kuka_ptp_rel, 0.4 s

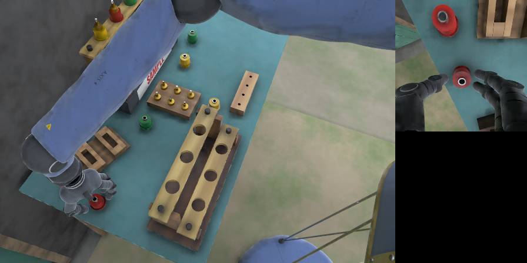R joints 86 -1 -122 69 -58 7 -86, 814 122 52, -1 0 -100, -36 -93 0, 55, tips 0 -40 176, 15 38 178, -15 38 178. Torso joints 890. Base. Camera 425 231 944, 20 -46 -86, -90 -43 2

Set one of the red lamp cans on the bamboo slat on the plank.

GRIP(31.9)
SET_thumb({thumb_x 0.0, thumb_y 11.7, thumb_z 0.1})
SET_index({index_x 0.0, index_y -11.8, index_z 0.2})
SET_middle({middle_x 0.0, middle_y -12.9, middle_z 0.2})
